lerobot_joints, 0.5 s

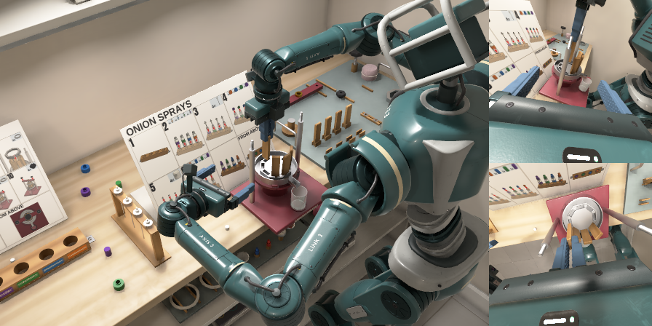R joints 115 -23 -95 59 -64 89 80, 368 207 232, 3 0 -100, 3 -100 0, 7. L joints 132 113 -131 104 -28 80 -85, 327 362 203, 25 -95 -21, -97 -25 0, 109. Torso joints 396. Base. Camera -398 887 1057, 58 -46 -67, -64 -77 -3
{"right_j1.pos": 115.0, "right_j2.pos": -23.5, "right_j3.pos": -95.2, "right_j4.pos": 59.5, "right_j5.pos": -64.3, "right_j6.pos": 88.9, "right_j7.pos": 80.1, "right_grip.pos": 6, "left_j1.pos": 132.0, "left_j2.pos": 113.3, "left_j3.pos": -130.9, "left_j4.pos": 104.0, "left_j5.pos": -27.8, "left_j6.pos": 80.1, "left_j7.pos": -85.3, "left_grip.pos": 99, "t1.pos": 395.8, "forward.pos": 0.0, "left.pos": 0.0, "turn_left.pos": 0.0}

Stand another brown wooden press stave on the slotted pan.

{"right_j1.pos": 110.9, "right_j2.pos": -23.1, "right_j3.pos": -98.8, "right_j4.pos": 63.2, "right_j5.pos": -66.7, "right_j6.pos": 83.8, "right_j7.pos": 82.2, "right_grip.pos": 4, "left_j1.pos": 132.0, "left_j2.pos": 113.4, "left_j3.pos": -130.9, "left_j4.pos": 104.0, "left_j5.pos": -27.8, "left_j6.pos": 80.1, "left_j7.pos": -85.3, "left_grip.pos": 99, "t1.pos": 395.9, "forward.pos": 0.0, "left.pos": 0.0, "turn_left.pos": 0.0}
